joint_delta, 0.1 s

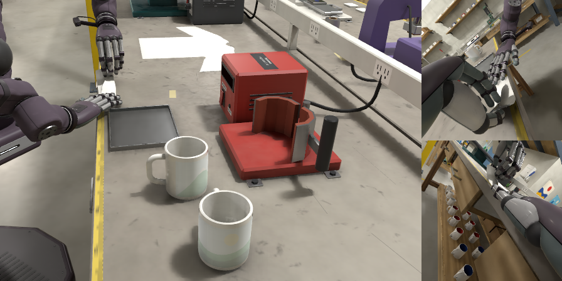R joints 6 63 54 123 -38 2 -42, 343 271 811, -9 46 -88, -24 85 47, 32, tips 61 118 83, 27 159 110, 4 171 116, -18 162 111, -41 136 96. L joints -17 -48 -60 124 5 65 -92, 235 444 915, 29 -26 -92, -67 63 -39, 11, tips 15 -26 140, 21 -52 140, 4 -52 140, -12 -47 136, -27 -49 121. Torso joints 424. Camera 1119 -381 1366, -45 74 -50, 84 54 3

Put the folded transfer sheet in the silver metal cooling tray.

R483489486497505502506485i499489512m500500500r500500500l500500500 L485476481491512513492499t499500500i500500500m500499500r500500500l500500500
